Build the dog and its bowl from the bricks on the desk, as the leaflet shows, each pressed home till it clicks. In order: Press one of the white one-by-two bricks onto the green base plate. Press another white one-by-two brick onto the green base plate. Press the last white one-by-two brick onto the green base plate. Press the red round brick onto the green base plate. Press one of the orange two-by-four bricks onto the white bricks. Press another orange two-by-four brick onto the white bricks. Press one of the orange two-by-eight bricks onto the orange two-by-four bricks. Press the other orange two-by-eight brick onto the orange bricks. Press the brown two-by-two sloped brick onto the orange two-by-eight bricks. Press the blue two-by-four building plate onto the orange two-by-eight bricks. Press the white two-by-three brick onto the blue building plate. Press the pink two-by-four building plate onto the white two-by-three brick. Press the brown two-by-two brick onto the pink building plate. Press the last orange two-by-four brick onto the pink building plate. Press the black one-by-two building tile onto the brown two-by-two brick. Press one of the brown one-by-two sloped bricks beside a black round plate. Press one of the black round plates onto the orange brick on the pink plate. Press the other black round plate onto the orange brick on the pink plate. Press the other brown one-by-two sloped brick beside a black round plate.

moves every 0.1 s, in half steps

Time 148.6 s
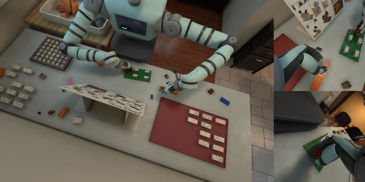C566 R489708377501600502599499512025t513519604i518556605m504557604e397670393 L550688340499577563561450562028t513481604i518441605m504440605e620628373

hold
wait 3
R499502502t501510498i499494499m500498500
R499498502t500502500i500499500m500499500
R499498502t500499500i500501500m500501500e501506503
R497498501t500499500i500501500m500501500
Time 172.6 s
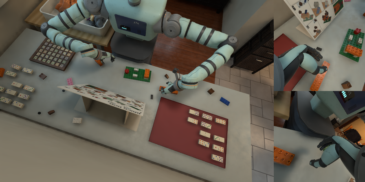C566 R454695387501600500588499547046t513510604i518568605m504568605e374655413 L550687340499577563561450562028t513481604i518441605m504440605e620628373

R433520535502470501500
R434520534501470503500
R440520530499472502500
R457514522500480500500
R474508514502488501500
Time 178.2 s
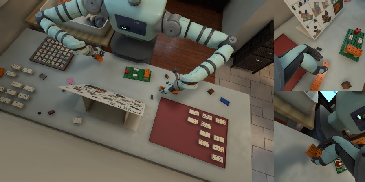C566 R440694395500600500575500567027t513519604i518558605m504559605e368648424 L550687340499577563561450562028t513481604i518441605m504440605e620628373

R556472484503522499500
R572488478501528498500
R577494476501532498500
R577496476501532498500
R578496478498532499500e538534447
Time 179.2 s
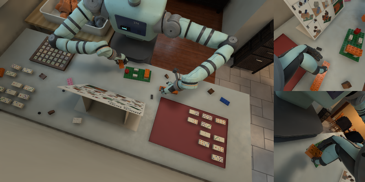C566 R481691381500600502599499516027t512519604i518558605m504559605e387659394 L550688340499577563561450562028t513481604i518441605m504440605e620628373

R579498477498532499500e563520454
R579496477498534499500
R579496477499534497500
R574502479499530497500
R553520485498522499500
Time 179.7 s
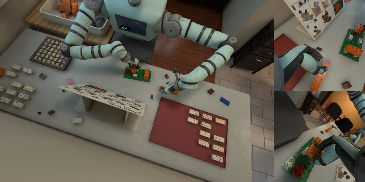C566 R502692375501600502599499487027t512519604i518558605m504559605e405661382 L550688340499577563561450562028t513481604i518441605m504440605e620628373

R528540491498512499500
R510540498498506499500
R502528501
R501514503
R499502502498500499500
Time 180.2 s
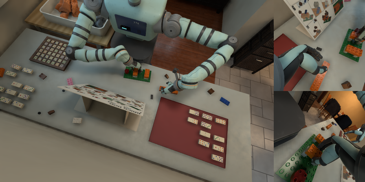C566 R504700374501600501599499483027t512519604i518558605m504559605e409668383 L550688340499577563561450562028t513481604i518441605m504440605e620628373

hold
Rt503516496m500495499
hold
hold
hold
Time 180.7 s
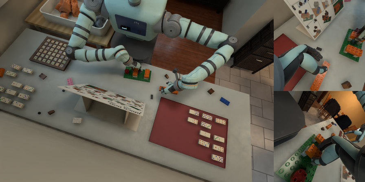C566 R504700374501600501598499483027t514519604i518558605m504558605e409668383 L550688340499577563561450562028t513481604i518441605m504440605e620628373

hold
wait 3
R500500504
R500500504498498499500
R500500504t500516496
R500500504498498499500
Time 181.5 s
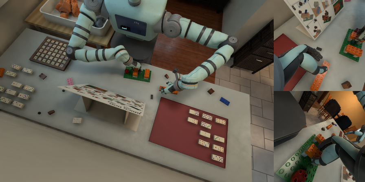C566 R504701374501600500599499484027t513519604i518558605m504558605e409669383 L550688340499577563561450562028t513481604i518441605m504440605e620628373

hold
hold
hold
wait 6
R500496504498504499500
hold
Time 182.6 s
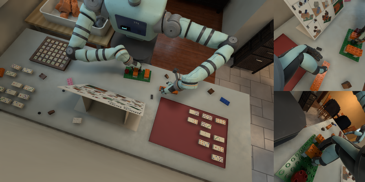C566 R505701374502600499598498483027t513519604i518558605m504559605e409669384 L550688340499577563561450562028t513481604i518441605m504440605e620628373

R498498504
hold
R498500504
hold
R499500502
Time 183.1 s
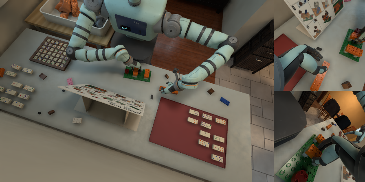C566 R504701375502600499598498483027t513519604i518558605m504559605e409669384 L550688340499577563561450562028t513481604i518441605m504440605e620628373

R499500502e503508503
R499502502
R499502502
R499502502
R499504502
hold
R499506502
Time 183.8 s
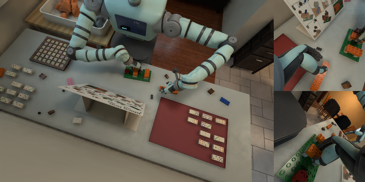C566 R504702375502600499598498483026t513519604i518558605m504558605e409671385 L550688340499577563561450562028t513481604i518441605m504440605e620628373

hold
R499506502
R499506502
R499506502
R499506502
R499508502
hold
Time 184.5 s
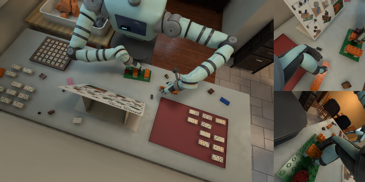C566 R505703375502600499598498482026t513519604i518557605m504558605e409671385 L550687340499577563561450562028t513481604i518441605m504440605e620628373

R499508502
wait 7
R499502502t501510498i500494498m500498499
R499498502t500502500i500499500m500499500
R499498502t500499500i500501500m500501500
Rt500499500i500501500m500502500
R498496504t500499500i500502500m500502500
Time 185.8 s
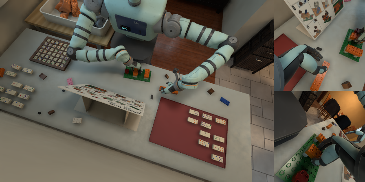C566 R505703375502600499598498483030t513516604i518559605m504559605e409671385 L550688340499577563561450562028t513481604i518441605m504440605e620628373

Rt500498500i500503500m500503500
Rt500493500i500509500m500507500
Rm500507500
Rt500496500m500506500
hold
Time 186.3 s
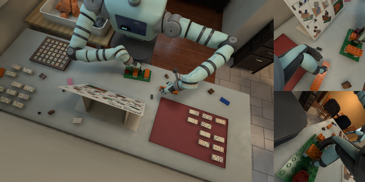C566 R505702375502600499598498483045t512510604i518568605m504567605e409671385 L550687340499577563561450562028t513481604i518441605m504440605e620628373

Li500499500
R499498502 Lt500506501i500492500m500497500
Lt500522501i500475498m500483500
Lt500537494i500460490m500469496
Lt499538487i500463487m500457488
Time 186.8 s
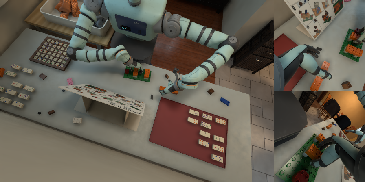C566 R505702375502600499598498483046t512510604i518568605m504569605e409671385 L550688340499577563561450562081t513509603i518409601m504417604e620628373

Lt498529485i500473487m500469489
Lt500516488m500482491
Li500495496m500491494
Li500499498
R499496502 Lt501501499
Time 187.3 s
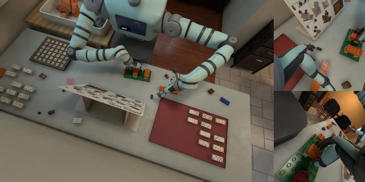C566 R505702375502600499598498483046t512510604i518568605m504569605e409671385 L550688340499577563561450562081t512530589i518390590m503390591e620628373

R499486502 L501498503497502501500
R499474502 L503500503495508502500
R497456501500502500500 L506504507491514505500
R489444499502504501500 L507508508489520506500
R470456493505512498500 L507508508485524509500
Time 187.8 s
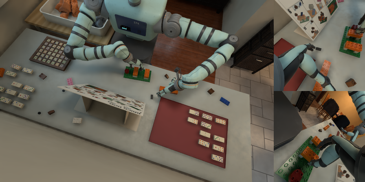C566 R503693374502600500598498480046t512510604i518568605m504569605e409664381 L551690340503582557571458557081t513531589i518390589m503389591e620627375

R449478486509522495500 L510508507485528509500e503496508
R436492482511526494500 L509508509485528509500
R431496477511526494500e439502547 L507510508485526509500
R431496477511526494500 L512508508485526509500
R433498478513528495500 L514510508482526510500
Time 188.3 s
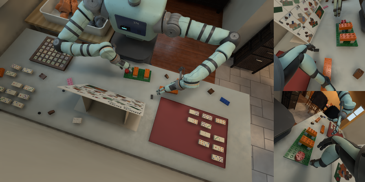C566 R485691368509599509590496456046t512510604i518568605m504569605e393663391 L554693341508590543587472542081t513531589i518390589m503389591e622625378

R432498480513528495500 L511510509483526508500
R432498480511526494500 L511510509485526509500e503504508
R432498480511526494500 L512510508485528509500
R432498480511528496500 L511510509485528509500
R433498478512528497500 L511510509485526509500
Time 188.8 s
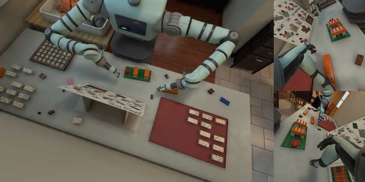C566 R469691363517597517577498436046t512510604i518568605m504569605e379659405 L557697342509596528596484523081t513531589i518390589m503389591e624627382

R436502477511526494500 L513508510483526508500
R450518484509520495500 L513508510483526508500
R468532492505512498500 L511510509485526509500
R486532498502506501500 L512510508485528509500
R497524501 L510510507485528509500
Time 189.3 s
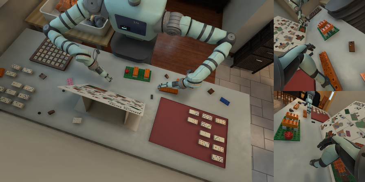C566 R458698359523595521565500424046t512510604i518568605m504569605e375659414 L561701343505599510600495497081t513531589i518390589m503389591e627636388

R501512503500500500500 L509510509485524509500
L510508507486522507500
L508504506491518505500
R499498502 L505502504494510504500
hold
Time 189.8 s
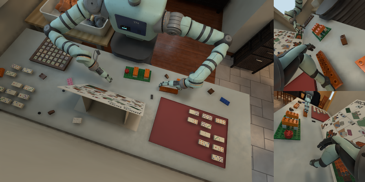C566 R458699360523595521566501424046t512510604i518568605m504569605e375660414 L562704344500600500598500481081t513531589i518390589m503389591e628642392

hold
hold
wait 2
L498494504
L498494504500502500500
hold
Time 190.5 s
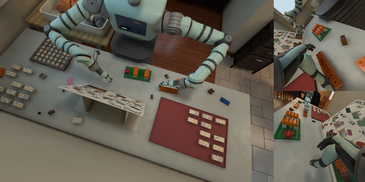C566 R458699360523595521566501424046t512510604i518568605m504569605e375660414 L562703344500600500598500480081t513531589i518390589m503389591e628642392

hold
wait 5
L499496502500502500500t500496504i500505504m500505504
L499496502500508500500t500490508i500510508m500511508
L499496502500518500500t500489508i500511508m500512509
L499496502500524500500t500491506i500511508m500512508
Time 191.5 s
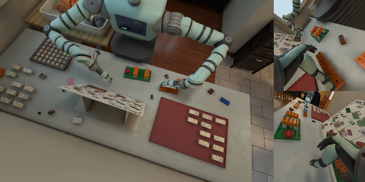C566 R458699360523595521566501424046t512510604i518568605m504569605e375660414 L562703344500600500596500471081t513522597i518400597m503400599e627642391

L499496502500528500500i500511507m500512507
L501496503500530500500t500497502i500511506m500512505
L501496503498530499500t500496503i500512505m500512503
L499496502498530499500t500494503i500511503m500511501
L499494502500530500500t500493503i500508501m500512500
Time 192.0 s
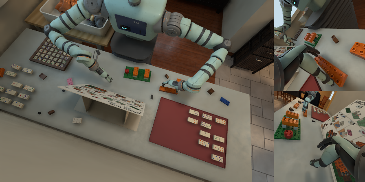C566 R458699360523595521566501424046t512510604i518568605m504569605e375660414 L562703343500600500584500445081t513514602i518417606m504418605e625643384

L500494500500530500500t500490503i500510500m500512500
L502496501500530500500t500489502i500511500m500511500
L501496503500530500500i500510500m500505500
L499496502500530500500t500492500i500505500m500504500
L499496502500530500500t500489500i500503500
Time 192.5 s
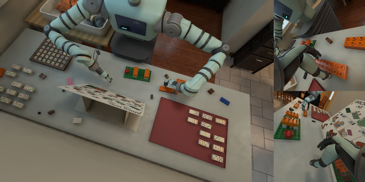C566 R458699360523595521566501424046t512510604i518568605m504569605e375660414 L562703343499600500567500425058t513501604i518430605m504430605e622645378

L499496502500530500500t500497500m500501500
L499496502500530500500t500493501i500506500m500503500
L501496503500530500500t500496500i500501500m500501500
L501496503500530500500t500495500i500502500m500501500
L499496502498530499500t500490499i500504499m500502499
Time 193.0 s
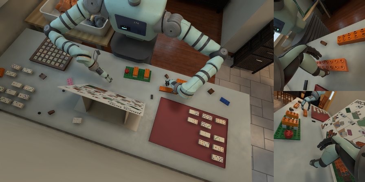C566 R458699360523595521566501424046t512510604i518568605m504569605e375660414 L562703343499600500540500408045t513491605i518434605m504432605e619647372

L499494502498530499500t499500500i500498500m500499500
L499494502500530500500t500501500
L499496502500530500500
L499496502500530500500
L499496502501530498500
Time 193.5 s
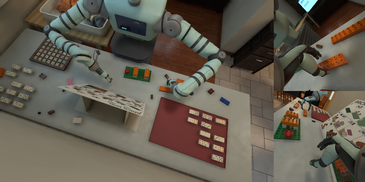C566 R458699360523595521566501424046t512510604i518568605m504569605e375660414 L562702343499600500511500401046t513490605i518432605m504432605e615648368

L499496502501532498500
L499496502500530500500
L499496502498528499500
L501496503498526499500e490492484
L501496503500520500500
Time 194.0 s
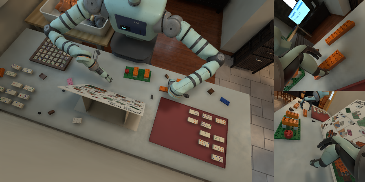C566 R458699360523595521566501424046t512510604i518568605m504569605e375660414 L562702343500600500484500401046t513490605i518432605m504432605e612647363

L499496502500512500500e494490489
hold
hold
hold
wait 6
L501502503
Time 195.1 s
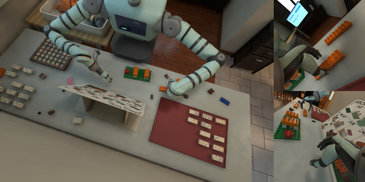C566 R458699360523595521566501424046t512510604i518568605m504569605e375660414 L562702343500600500481500402046t513490605i518432605m504432605e612645362

L501510503
L499520502500502500500
L499526502
L501522503
L501512503
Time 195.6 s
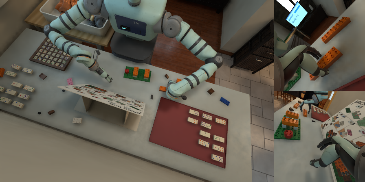C566 R458699359523595521566501424046t512510604i518568605m504569605e375660414 L562708343500600501480501402046t513490605i518432605m504432605e611650362

hold
L499498502
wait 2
Lt500497500i500503500m500503500
Lt500495500i500505500m500505500
Lt500495500i500505500m500505500
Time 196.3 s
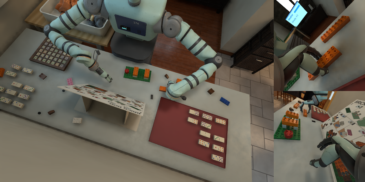C566 R458699360523595521566501424046t512510604i518568605m504569605e375660414 L562708343500600500480500402040t513487605i518435606m504435605e611650363

Lt500495500i500505500m500505500
Lt500496500i500506500m500505500
Lt500496500i500506500m500505500
Lt500496500i500506500m500505500
Lt499500500i500501500m500505500
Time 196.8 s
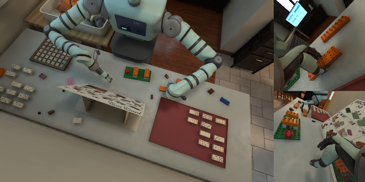C566 R458699360523595521566501424046t512510604i518568605m504569605e375660414 L562708343500600500480500402029t513483605i518442606m504442606e611650363

Lt500497499i500503499m500501499
Lt500490498i500506498m500502499
Lt501483496i499510497m500503498
Lt501482496i499510497m500505498
Lt502483496i499511497
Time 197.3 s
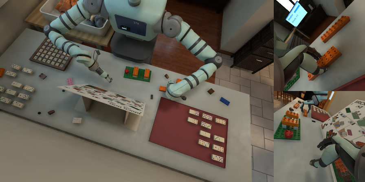C566 R458699360523595521566501424046t512510604i518568605m504569605e375660414 L562708343500600500480500402027t513482604i517443605m503442605e611650363

R499496502 L499496502i500511497
R499486502e502488501 L499486502499500502500e497482497
R499468502497500501500e503462503 L499470502e497456497
R498454504e505440504 L501454503e494440499
R500446504e506434505 L500444504e494436499
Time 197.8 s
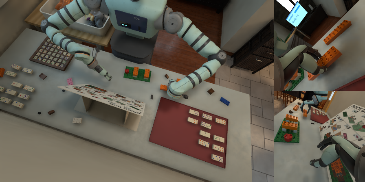C566 R457691359523595520566500424046t512510604i518568605m504569605e375653415 L562701343499600500480500402027t513482604i518443605m503442605e611641362

R501446503e506436505 L500446504498500499500e493440501
R500454500e508444506 L499452502e493448501
R499458502e508448506 L500456500e491454500
R499460502e508452506 L500460500e493458501
R499464502e508456506 L499462502e491460500
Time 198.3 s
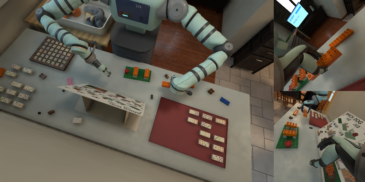C566 R458679359523595520566500425046t512510604i518568605m504569605e377636416 L562689343500600499480499402027t513482604i518443605m503442605e610626363

R499464502e508456506 L498462504e491460500
R499466502e509458504 L498466504e491460500
R499476502e511466505 L499476502500500500500e489468499
R499490502503500499500
hold
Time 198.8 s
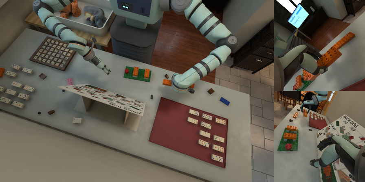C566 R458674360523595521566501425046t512510604i518568605m504569605e379627418 L562684343500600500480500402027t513482604i518443605m503442605e608617364

R500500500
L500494500500500500500
hold
hold
hold
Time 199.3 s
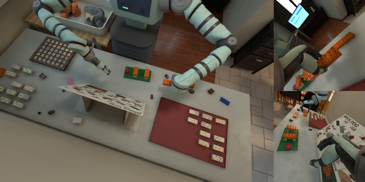C566 R458674359523595521566501425046t512510604i518568605m504569605e379627418 L562683343500600500480500402027t513482604i518443605m503442605e608617364

hold
hold
hold
L490498507
L478498514
L460500526
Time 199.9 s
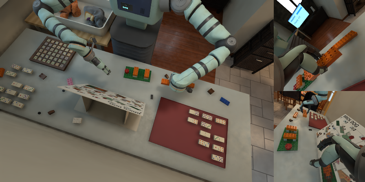C566 R458674359523595521566501425046t512510604i518568605m504569605e379627418 L559684345500600500480500402027t513482604i518443605m503442605e607618363

L441502533
L430504538500498500500
L426504541
L426504541500498500500
L427506539500498500500
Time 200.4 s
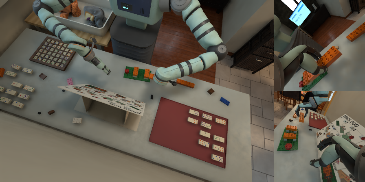C566 R458674359523595521566501425046t512510604i518568605m504569605e379627418 L540686355501600500482500402027t513482604i518443605m503442605e599624358

L426506541500498500500
L425504543500498500500
L428504542500498500500
L432506539
L443518533
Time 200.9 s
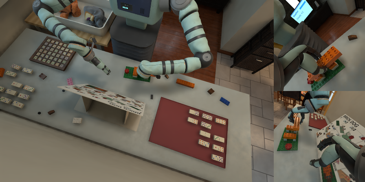C566 R457674359523595521566501425046t512510604i518568605m504569605e379627418 L520689366502600500483500402027t513482604i518443605m503442605e584632352

L461528524499498502500
L481528513
L496522505
L502512501500500500500
hold
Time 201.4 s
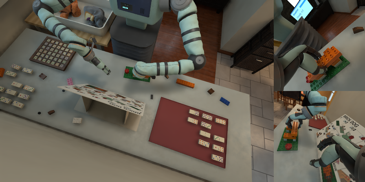C566 R458674359523595521566501425046t512510604i518568605m504569605e379627418 L516695368502600500484500401027t513482604i518443605m503442605e579638353

hold
hold
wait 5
L500500504
L499500506
L499500506
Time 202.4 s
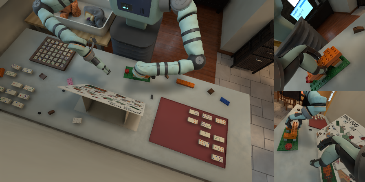C566 R457674359523595521566501425046t512510604i518568605m504569605e379627418 L516695368501600500484500401027t513482604i518443605m503442605e579638353

L499502506499500502500
hold
hold
hold
hold
L502498501
hold
L502498501
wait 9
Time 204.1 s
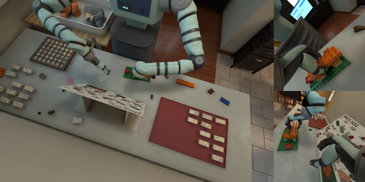C566 R457674359523595521566501425046t512510604i518568605m504569605e379627418 L516696369501600499484500401027t513482604i518443605m503442605e579639354

L501496503501498498500
hold
L501498503500500500500
hold
L499500502
hold
